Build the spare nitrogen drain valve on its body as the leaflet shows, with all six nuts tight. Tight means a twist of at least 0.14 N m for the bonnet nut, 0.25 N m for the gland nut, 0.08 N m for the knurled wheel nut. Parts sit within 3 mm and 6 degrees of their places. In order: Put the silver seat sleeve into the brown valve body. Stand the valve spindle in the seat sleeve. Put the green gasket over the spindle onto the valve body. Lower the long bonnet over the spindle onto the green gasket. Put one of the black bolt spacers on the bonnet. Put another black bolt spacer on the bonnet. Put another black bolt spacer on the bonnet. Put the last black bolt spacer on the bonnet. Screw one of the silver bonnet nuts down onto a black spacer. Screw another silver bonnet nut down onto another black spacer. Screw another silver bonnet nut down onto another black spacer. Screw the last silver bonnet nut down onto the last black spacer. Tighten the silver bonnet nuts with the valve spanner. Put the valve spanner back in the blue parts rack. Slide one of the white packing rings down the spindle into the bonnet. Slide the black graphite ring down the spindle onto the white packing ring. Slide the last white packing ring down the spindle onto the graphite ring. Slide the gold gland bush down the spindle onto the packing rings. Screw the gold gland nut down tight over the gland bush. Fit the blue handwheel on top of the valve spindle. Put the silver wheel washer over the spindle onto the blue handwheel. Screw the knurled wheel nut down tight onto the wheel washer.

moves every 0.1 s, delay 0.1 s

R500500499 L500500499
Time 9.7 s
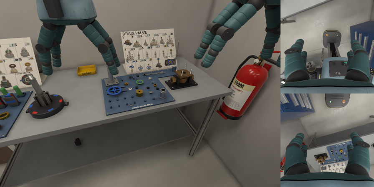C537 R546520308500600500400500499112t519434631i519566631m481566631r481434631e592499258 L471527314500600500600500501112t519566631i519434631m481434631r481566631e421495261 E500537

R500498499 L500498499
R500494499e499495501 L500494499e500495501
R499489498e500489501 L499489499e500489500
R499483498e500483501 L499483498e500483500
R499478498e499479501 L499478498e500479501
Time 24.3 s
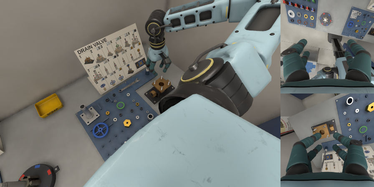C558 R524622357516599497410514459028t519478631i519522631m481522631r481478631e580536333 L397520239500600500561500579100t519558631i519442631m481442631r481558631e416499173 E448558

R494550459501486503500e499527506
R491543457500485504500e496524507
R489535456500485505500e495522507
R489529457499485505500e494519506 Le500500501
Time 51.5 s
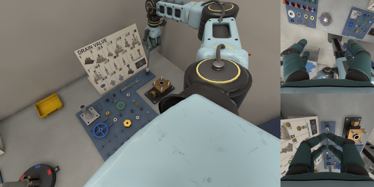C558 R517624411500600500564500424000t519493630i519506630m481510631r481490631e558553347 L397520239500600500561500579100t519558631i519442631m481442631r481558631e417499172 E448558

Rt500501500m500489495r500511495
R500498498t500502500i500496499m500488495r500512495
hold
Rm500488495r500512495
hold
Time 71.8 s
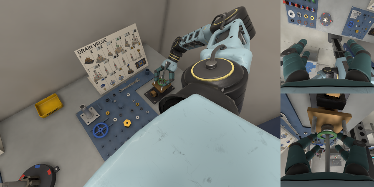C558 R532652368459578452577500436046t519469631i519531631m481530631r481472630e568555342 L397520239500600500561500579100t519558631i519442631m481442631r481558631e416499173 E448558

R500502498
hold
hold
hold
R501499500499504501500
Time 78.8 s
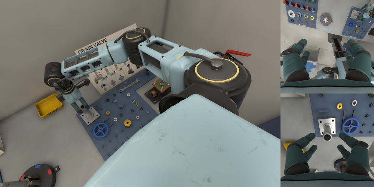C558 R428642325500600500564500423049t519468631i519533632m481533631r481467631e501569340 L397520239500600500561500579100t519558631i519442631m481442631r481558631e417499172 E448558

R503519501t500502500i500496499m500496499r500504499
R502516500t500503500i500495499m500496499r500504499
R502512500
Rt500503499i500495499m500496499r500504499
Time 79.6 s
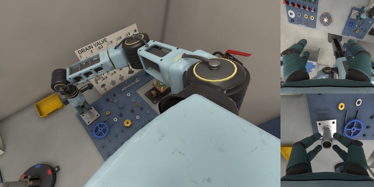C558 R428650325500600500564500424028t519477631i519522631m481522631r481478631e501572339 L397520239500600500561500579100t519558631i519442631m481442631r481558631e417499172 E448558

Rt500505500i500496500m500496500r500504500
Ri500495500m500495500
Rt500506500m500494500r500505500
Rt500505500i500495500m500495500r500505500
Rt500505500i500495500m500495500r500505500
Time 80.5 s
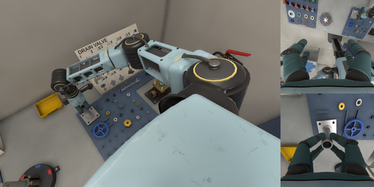C558 R428650326500600500564500424006t519490631i519512631m481514632r481485632e501572339 L397520239500600500561500579100t519558631i519442631m481442631r481558631e417499173 E448558

Rt500506500i500495500
Ri500495500
Rt500502499i500499499m500498499r500501499
Rt500505497i500493497m500491497r500508497
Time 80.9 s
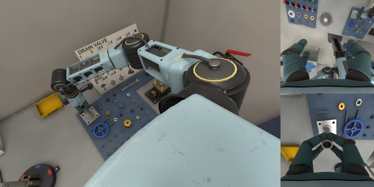C558 R428650326500600500564500424000t519494632i519508632m481514631r481484631e501572338 L397520239500600500561500579100t519558631i519442631m481442631r481558631e417499172 E448558

Rt500509495i500487493m500484494r500515494
Rt500510495i500485493m500483493r500516494
Rt500508496i500489495m500488495r500511496
Rt499508496i500487494m500488494r500512495
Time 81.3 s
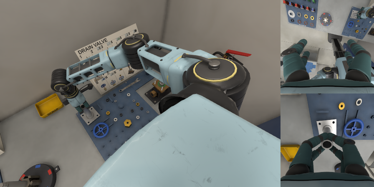C558 R428650325500600500564500424000t519495631i519507630m481511630r481488630e501572339 L397520239500600500561500579100t519558631i519442631m481442631r481558631e417499173 E448558

Rt499507496i500489495m500490495r500510496
Rt499508496i500488494m500489495
Rt500509496i500487493m500487494r500512495
Rt500511495i500484492m500484493r500515494
R501499499
R500499499t499509495i500486493m500486494r500513494
Rt499508496i500488494m500489495r500510495
R500499499m500490495r500509496
R500498499i500487493m500489494r500511495
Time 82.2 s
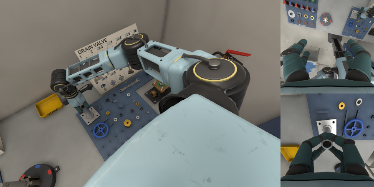C558 R428650325500600500564500424000t520495630i519507630m481509630r481490630e500572338 L397520239500600500561500579100t519558631i519442631m481442631r481558631e417499172 E448558

R500497499t499510495i500485492m500487493r500512494
R500495499i500484492m500486493r500513494
R500493499t499511495
R501492499
hold
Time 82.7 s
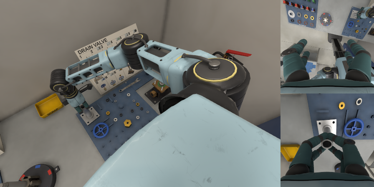C558 R428649325500600500564500424000t520496630i519507630m481509630r481490630e501571338 L397520239500600500561500579100t519558631i519442631m481442631r481558631e418499172 E448558

hold
hold
hold
R501489499
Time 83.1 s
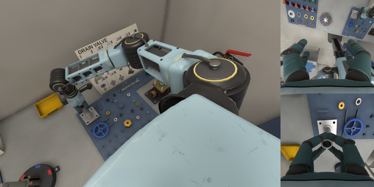C558 R428649325500600500564500424000t520496631i519507631m481508630r481490629e500571338 L397520238500600500561500579100t519558631i519442631m481442631r481558631e417499172 E448558

R502480500
R508473502
R517468505
R527465508i500483491m500486493r500514493
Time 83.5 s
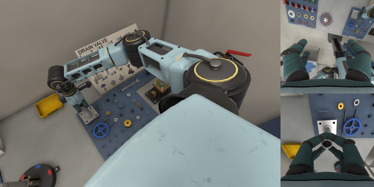C558 R429643325500600500564501424000t520496631i519507631m481508630r481490629e504568341 L397520238500600500561500579100t519558631i519442631m481442631r481558631e418499172 E448558

R535461512
R542460515
R545459517r500513494
R546459517
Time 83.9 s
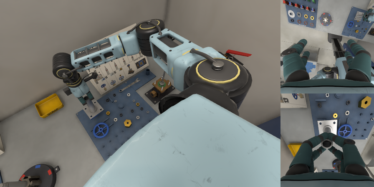C558 R441630330499600501564501424000t520496631i519507631m481508629r481490629e518562348 L397520238500600500561500579100t519558631i519442631m481442631r481558631e417499172 E448558

R545459517500501499500
R546460516
R546460517
R546460517500501498500
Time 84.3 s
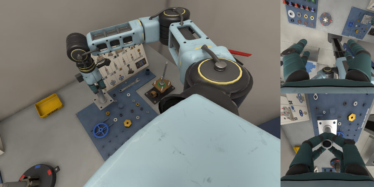C558 R457617336499600501564501423000t520496631i519507631m481508629r481490629e535556351 L397520238500600500561500579100t519558631i519442631m481442631r481558631e417499172 E448558

R545460518
R544460518500501499500
R544460518500501499500
R544459518500502499500
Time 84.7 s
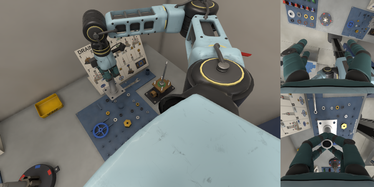C558 R472604343499600501563501422000t520496631i519507631m481508629r481490629e551550349 L397520239500600500561500579100t519558631i519442631m481442631r481558631e417499172 E448558

R544459519
R544459519
R544459519500501499500
R544460520
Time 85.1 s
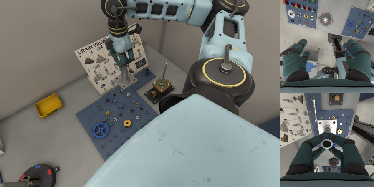C558 R487590350499600501562501421000t520496631i519507631m481508629r481490629e565547344 L397520239500600500561500579100t519558631i519442631m481442631r481558631e417499172 E448558

R545461521
R546464521501501499500
R548467521
R551473521e525503482
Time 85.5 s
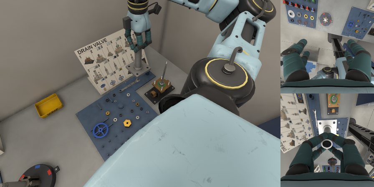C558 R503578358500600502561502421000t520496631i519507631m481508629r481490629e575545337 L397520239500600500561500579100t519558631i519442631m481442631r481558631e417499172 E448558

R553479520e524505480
R553488519
R551496517
R544504513e520496476
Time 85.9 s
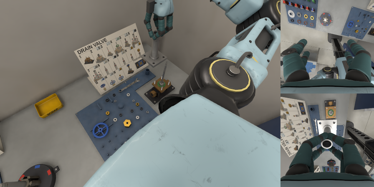C558 R521572366499600502561502421000t520496631i519507631m481508629r481490629e584547329 L397520239500600500561500579100t519558631i519442631m481442631r481558631e416499172 E448558

R536508509e518490477
R524509505
R514508502
R506505500
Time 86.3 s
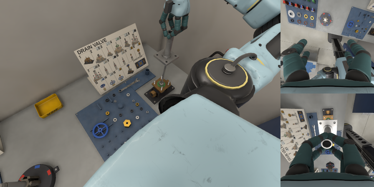C558 R533577370500600502561501421000t520496631i519507631m481508629r481490629e589544322 L397520239500600500561500579100t519558631i519442631m481442631r481558631e416499172 E448558

R503502499
hold
hold
hold
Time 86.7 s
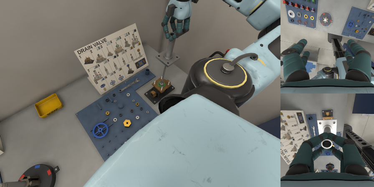C558 R534579371500600502561501421000t520496631i519507631m481508629r481490629e590544321 L397520239500600500561500579100t519558631i519442631m481442631r481558631e416499172 E448558

hold
hold
hold
R500496497
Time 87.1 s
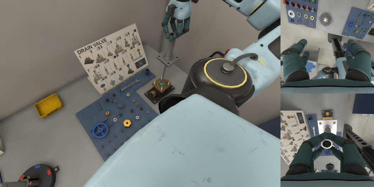C558 R534579371500600502561501421000t520496631i519507631m481508629r481490629e590544321 L397520239500600500561500579100t519558631i519442631m481442631r481558631e416499172 E448558

R499495495
hold
hold
hold
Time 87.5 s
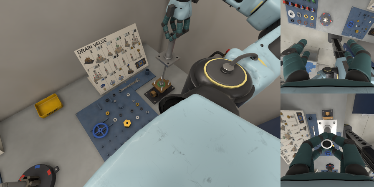C558 R534578370500600502561501421000t520496631i519507631m481508629r481490629e590544321 L397520239500600500561500579100t519558631i519442631m481442631r481558631e416499172 E448558

hold
R500505497500499500500
R500515496500498501500
R500529496
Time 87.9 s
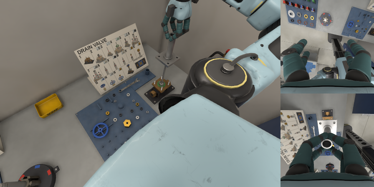C558 R534580370500600502561501421000t520496631i519507631m481508629r481490629e591544321 L397520239500600500561500579100t519558631i519442631m481442631r481558631e416499172 E448558

R500537497
R500544497e503500495
R501547497e502502497
R500548497e501502499
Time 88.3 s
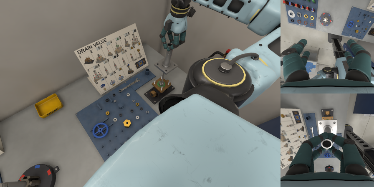C558 R534595370500600501562501422000t520496631i519507631m481508629r481490629e592544319 L397520239500600500561500579100t519558631i519442631m481442631r481558631e416499172 E448558

R500546497e499502502
R500541497
R500533497
R500523497
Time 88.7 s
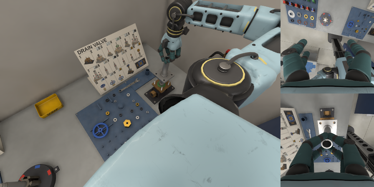C558 R534613370500600501562501422000t520496631i519507631m481508629r481490629e591545320 L397520239500600500561500579100t519558631i519442631m481442631r481558631e416499172 E448558

R500515497
R500507498
R500502498
hold
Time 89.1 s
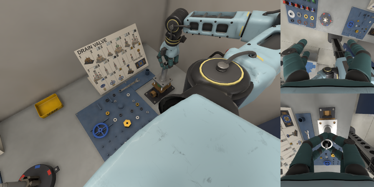C558 R534619369500600501562501422000t520496631i519507631m481508629r481490629e591544321 L397520239500600500561500579100t519558631i519442631m481442631r481558631e416499172 E448558

hold
hold
hold
hold
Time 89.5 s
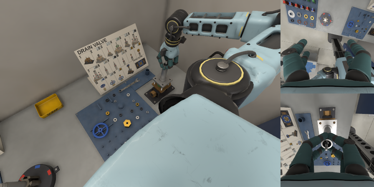C558 R534620370499600502562502422000t520496631i519507631m481508629r481490629e591544321 L397520239500600500561500579100t519558631i519442631m481442631r481558631e416499172 E448558

hold
hold
hold
R500497498
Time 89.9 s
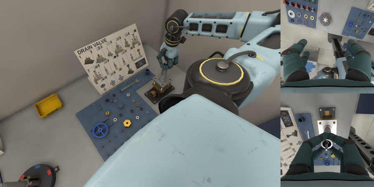C558 R534620370499600502562502422000t520496631i519507631m481508629r481490629e591544321 L397520239500600500561500579100t519558631i519442631m481442631r481558631e416499172 E448558

R501498498501500501500
R501500498
R501502498
R501503498
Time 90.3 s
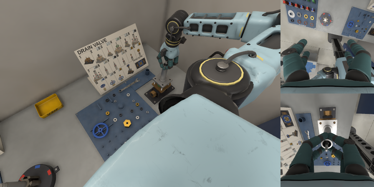C558 R534620370499600502562503422000t520496631i519507631m481508629r481490629e591544320 L397520239500600500561500579100t519558631i519442631m481442631r481558631e416499172 E448558

R500503498
R500502498
R500502498
R500502498
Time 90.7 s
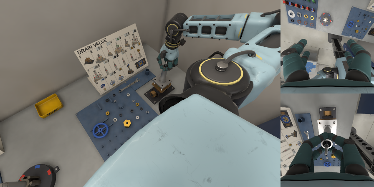C558 R534623370499600502562503422000t520496631i519507631m481508629r481490629e590544321 L397520239500600500561500579100t519558631i519442631m481442631r481558631e416499172 E448558

R500503498
R500503497
R500503497
R500503498
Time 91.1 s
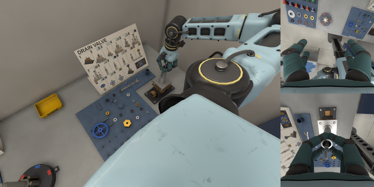C558 R534625370499600502562503422000t520496631i519507631m481508629r481490629e590544322 L397520239500600500561500579100t519558631i519442631m481442631r481558631e416499172 E448558

R500503498
R500503498
R501502497
R501502498
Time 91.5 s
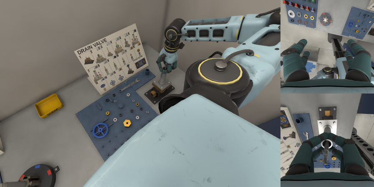C558 R534628370499600502562503422000t520496631i519507631m481508629r481490629e589544323 L397520239500600500561500579100t519558631i519442631m481442631r481558631e416499172 E448558

R500501498
R500499498
hold
hold
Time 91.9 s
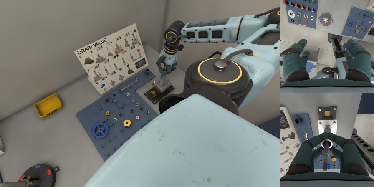C558 R534630370499600502562503422000t520496631i519507631m481508629r481490629e589545323 L397520239500600500561500579100t519558631i519442631m481442631r481558631e416499172 E448558

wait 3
R500497499
hold
hold
R500499498
Rt499507497i500487494m500491496r500509496
Rt499488504i500506503m500508504r500492504
Rt499467506i500530506m500529506r500472506
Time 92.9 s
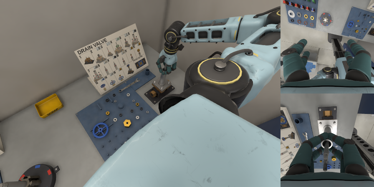C558 R534630370499600502562503422000t520496631i519507631m481508629r481490630e589545324 L397520239500600500561500579100t519558631i519442631m481442631r481558631e416499173 E448558

Rt499447502i500554502m500546504r500456504
Ri500544501m500544501r500456500
Rt500473497i500536495m500534497r500468497
Rt500483496i500519495m500522496r500478496
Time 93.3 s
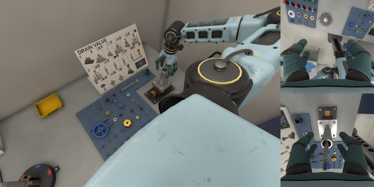C558 R534630370499600502562503422088t519447634i519551635m481549635r481450635e589545324 L397520239500600500561500579100t519558631i519442631m481442631r481558631e416499173 E448558

Rr500488497
Rt500494498i500504498m500506498r500495498
R501494499t500510499i500490499m500491499r500509499
R501485499
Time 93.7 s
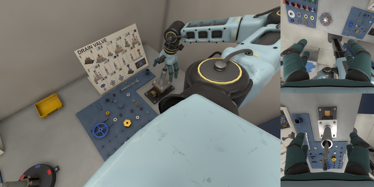C558 R534630370499600502562503422112t519435632i519564631m481564632r481436631e589545324 L397520239500600500561500579100t519558631i519442631m481442631r481558631e416499173 E448558

R500473499t500510499i500489499m500490499r500511499e506501492
R500463498t500510499i500490499m500491499r500510499e507502490
R500460498t500511498i500489498m500490500r500511500
R500462498t500512493i500488492m500489495r500512493
